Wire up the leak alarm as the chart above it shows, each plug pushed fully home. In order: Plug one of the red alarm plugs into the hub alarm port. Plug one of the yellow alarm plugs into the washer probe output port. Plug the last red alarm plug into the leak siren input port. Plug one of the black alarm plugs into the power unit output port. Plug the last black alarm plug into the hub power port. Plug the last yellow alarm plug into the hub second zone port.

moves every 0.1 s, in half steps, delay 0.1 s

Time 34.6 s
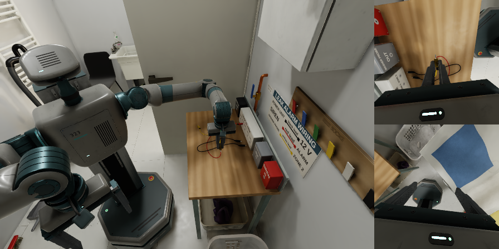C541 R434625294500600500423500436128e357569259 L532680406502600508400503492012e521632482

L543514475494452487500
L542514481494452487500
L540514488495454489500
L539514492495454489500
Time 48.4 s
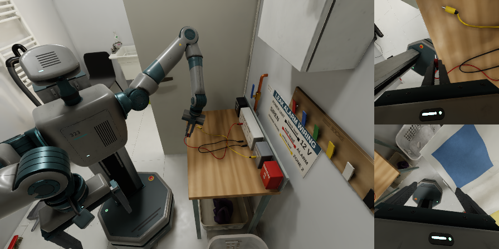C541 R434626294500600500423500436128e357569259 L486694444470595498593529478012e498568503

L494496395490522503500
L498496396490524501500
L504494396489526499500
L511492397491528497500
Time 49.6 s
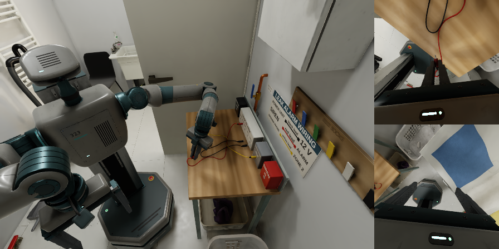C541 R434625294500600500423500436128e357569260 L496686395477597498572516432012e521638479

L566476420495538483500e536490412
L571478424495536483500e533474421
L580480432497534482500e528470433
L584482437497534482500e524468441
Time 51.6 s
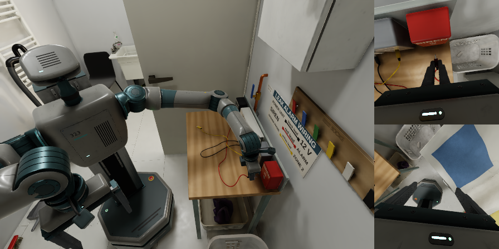C541 R434626294500600500423500436128e357569260 L566697368518598501501501400012e531634450

L519504501499500496500
L511500501
hold
hold
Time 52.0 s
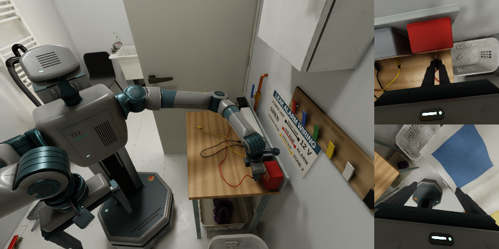C541 R434625294500600500423500436128e357569260 L571699368520598500501500400012e531634450

hold
hold
L500496500
L504496501
L507496502
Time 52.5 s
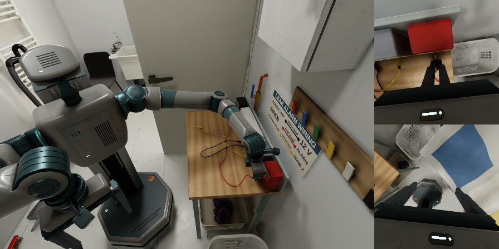C541 R434625294500600500423500436128e357569260 L572699369520598500501500400012e531634450

L509498502
L508498500
L508498500
L506496500
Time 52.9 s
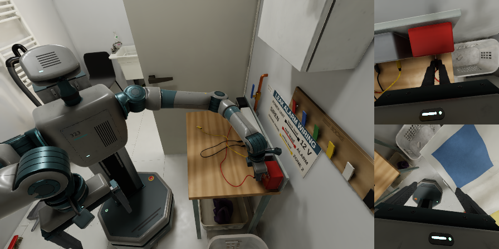C541 R434625294500600500423500436128e357569260 L574699369520598500501500400012e531634449

L506496500
hold
hold
hold
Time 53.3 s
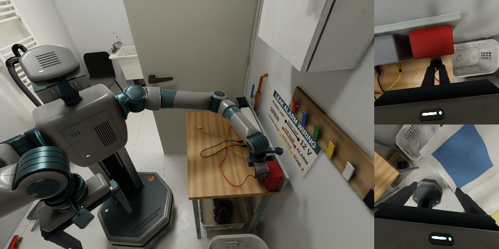C541 R433625294500600500423500436128e357569260 L575699369520598500502500400012e531634449

L504498501
L508498500
L513498500
L513498500
L513498500
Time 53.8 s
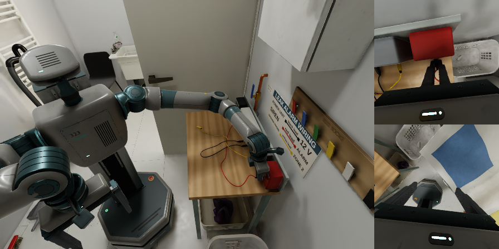C541 R433625294500600500423500436128e357569260 L576699369520598500501500400012e531634448

L515498500
L516500499
L516500499
L513500500
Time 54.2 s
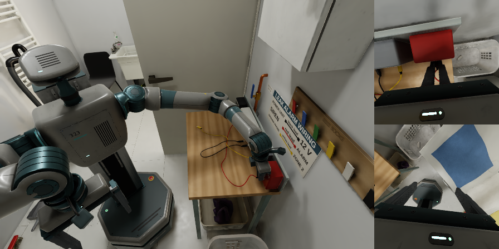C541 R433625294500600500423500436128e357569260 L577699369519598500502500400012e531634447

hold
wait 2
L509500502
L504500501
L502500501
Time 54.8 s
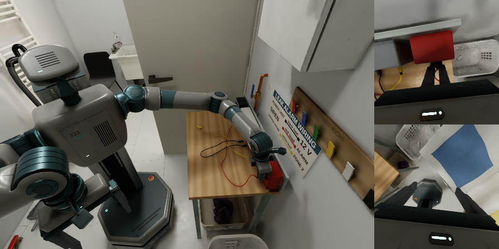C541 R433625294500600500423500436128e357569260 L577699369519598501502500400012e531634447

L500498500
L498498501
hold
hold
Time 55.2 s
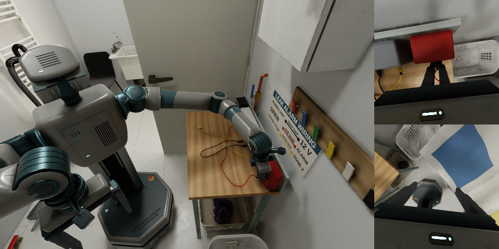C541 R434626294500600500423500436128e357569260 L577699369520598500502500400012e531634448

hold
L498498501500500500518
hold
hold
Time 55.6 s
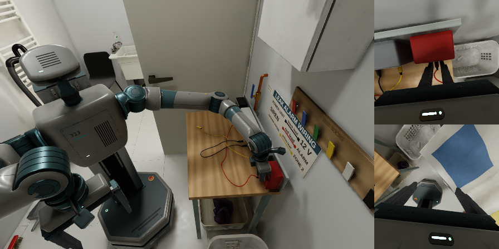C541 R434625294500600500423500436128e357569260 L577699369520598500502500400031e531634448

hold
hold
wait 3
L494482500
L488466502e504484499
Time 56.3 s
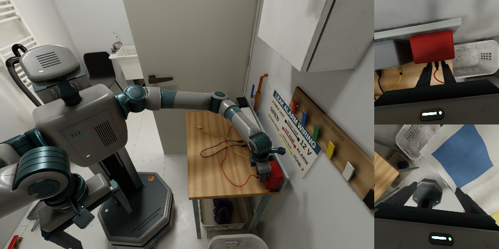C541 R434625294500600500423500436128e357569260 L577699369520598500502500400030e531634448

L476446511
L468438526499498498500
L465442550499496498500
L467454572500494500500
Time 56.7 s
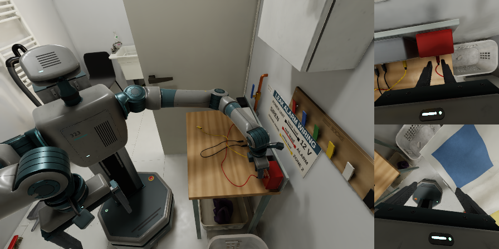C541 R434626294500600500423500436128e357569260 L574691371521598500502500400030e532631450

L473470590
L477480597501494502500
L479486598
L482488599500496500500
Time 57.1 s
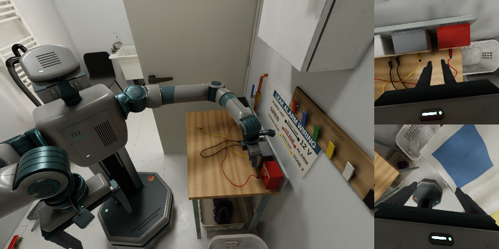C541 R434625294500600500423500436128e357569260 L569687385521598501505499400030e529627464

L484494601
L490498599
L494504600502500501500
L496508599502502501500
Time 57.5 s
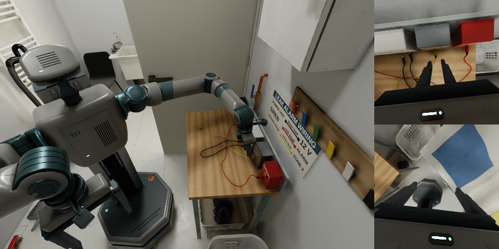C541 R433625294500600500423500436128e357569259 L568686401521598501506499400030e524621479

L500512598
L502516598500504500500
L503520595
L503526595
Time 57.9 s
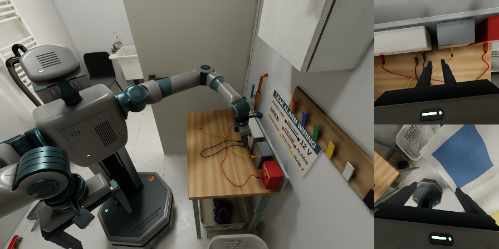C541 R434625294500600500423500436128e357569259 L568689417521598501505500400030e518615491

L505532594500502500500
L508536589
L508540575500502500500
L507540557
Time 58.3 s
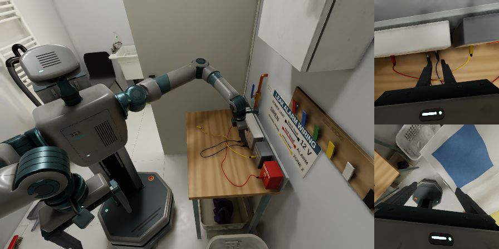C541 R433625294500600500423500436128e357569259 L569694432521598501504500400030e511608501

L503536537
L501526523
L500516515
hold
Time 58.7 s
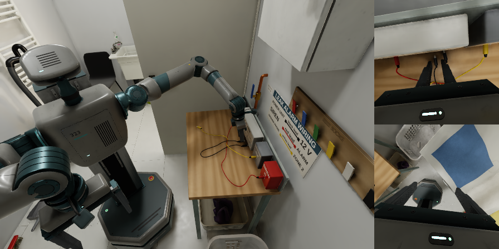C541 R434626294500600500423500436128e357569259 L570700439520598501503500400030e509605503

hold
L498498501
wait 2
L498506501
L496516501
L496526499
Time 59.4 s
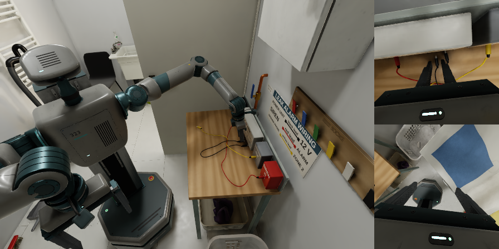C541 R434625294500600500423500436128e357569259 L570701439521598501503500400030e509605503

L496528499
L498526499
L498522499
L498516501
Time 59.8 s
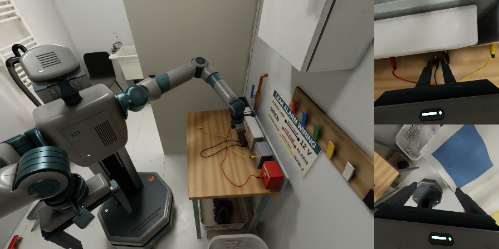C541 R434625294500600500423500436128e357569259 L570707439521598501503500400030e510607502

L498508501
hold
hold
L498498501500500500470
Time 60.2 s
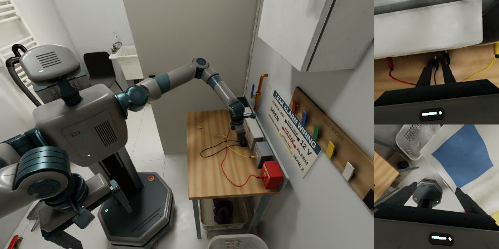C541 R434625294500600500423500436128e357569259 L570709439521598501503500400030e510607502

hold
hold
hold
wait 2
L492482502
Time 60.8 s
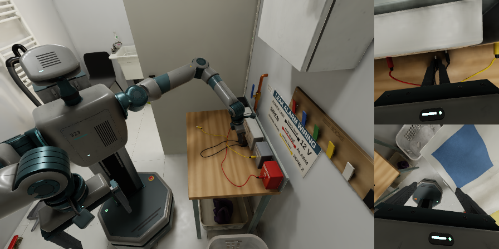C541 R433625294500600500423500436128e357569259 L570709439520598501503500400012e510608502

L486464502
L480438508
L474422516e473474529
L472418538500496500500
